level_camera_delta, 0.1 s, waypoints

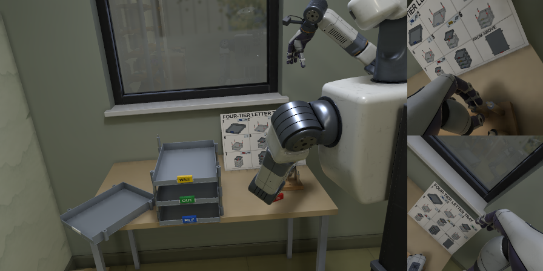R 363 208 1286, 0 100 0, -20 0 98, 96, tips 15 -12 123, 21 106 124, 4 106 125, -13 107 122, -28 104 102. L 336 699 1265, -1 100 5, 35 5 -93, 13, tips 15 -33 125, 24 -61 125, 7 -61 125, -10 -40 66, -21 -39 59. Base. Camera 761, -3 36 93, 100 8 0

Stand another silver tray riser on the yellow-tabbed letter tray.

R500500500 L499500499499500501492t500495500i500505500m500505500r500500500l499500499 B500500500
